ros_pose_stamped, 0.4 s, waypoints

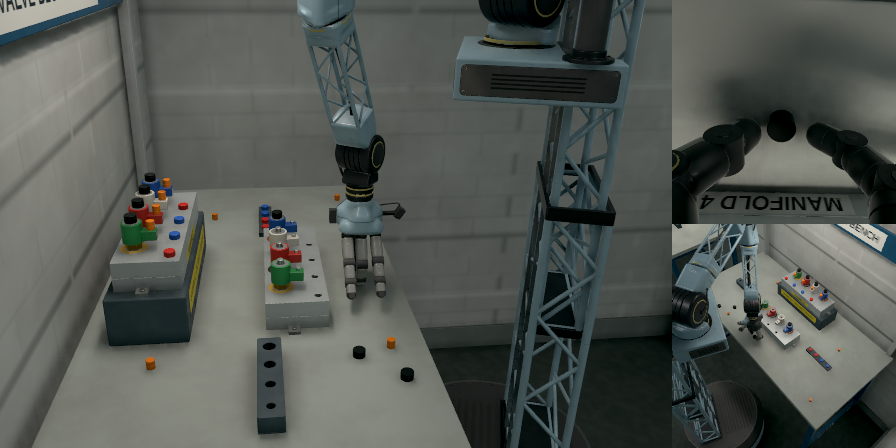R 354 199 30, -1 2 -100, -33 94 2, 35, tips 0 -30 176, 30 125 157, 0 28 178, -30 121 160. Base. Camera 123 1445 684, 20 -90 -39, -97 -23 1
pose: {position: {x: 0.3536, y: 0.1993, z: 0.0300}, orientation: {x: 0.167, y: -0.986, z: -0.009, w: 0.002}}
gripper: {position: 0.0351}
thumb: {thumb_x: 0.0000, thumb_y: -0.0302, thumb_z: 0.1756}
index: {index_x: 0.0303, index_y: 0.1249, index_z: 0.1568}
middle: {middle_x: 0.0000, middle_y: 0.0281, middle_z: 0.1779}
ring: {ring_x: -0.0303, ring_y: 0.1215, ring_z: 0.1599}
base: {forward: 0.0000, left: 0.0000, turn_left: 0.000}

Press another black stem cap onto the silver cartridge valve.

pose: {position: {x: 0.3536, y: 0.1993, z: 0.0220}, orientation: {x: 0.167, y: -0.986, z: -0.009, w: 0.002}}
gripper: {position: 0.0212}
thumb: {thumb_x: 0.0000, thumb_y: -0.0219, thumb_z: 0.1756}
index: {index_x: 0.0303, index_y: 0.1209, index_z: 0.1598}
middle: {middle_x: 0.0000, middle_y: 0.0184, middle_z: 0.1770}
ring: {ring_x: -0.0303, ring_y: 0.1221, ring_z: 0.1593}
